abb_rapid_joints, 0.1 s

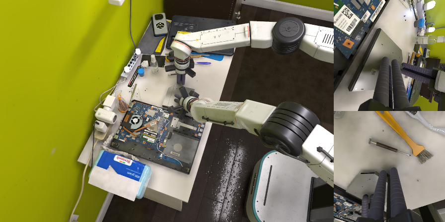R joints 83 16 75 32 80 88 -15, 807 -221 767, 0 9 -100, 6 -99 -9, 12. L joints 107 -18 14 69 153 -12 107, 791 -118 778, 60 -43 -67, 54 -40 74, 10. Torso joints 704. Camera 594 423 1805, 19 -40 -90, -94 -34 -5
T_ROB_R: MoveAbsJ [82.8,15.9,74.7,32.0,80.4,87.6,-14.8], vmax, fine, tool0;
T_ROB_R: g_MoveTo 12.3;
T_ROB_L: MoveAbsJ [107.1,-18.1,13.6,69.4,152.9,-12.2,106.8], vmax, fine, tool0;
T_ROB_L: g_MoveTo 9.6;
Set_torso [703.6];

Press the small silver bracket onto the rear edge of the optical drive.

T_ROB_R: MoveAbsJ [82.5,15.5,74.7,30.6,80.6,87.7,-15.8], vmax, fine, tool0;
T_ROB_R: g_MoveTo 9.0;
T_ROB_L: MoveAbsJ [106.1,-17.9,13.9,68.6,152.1,-11.3,106.6], vmax, fine, tool0;
T_ROB_L: g_MoveTo 9.4;
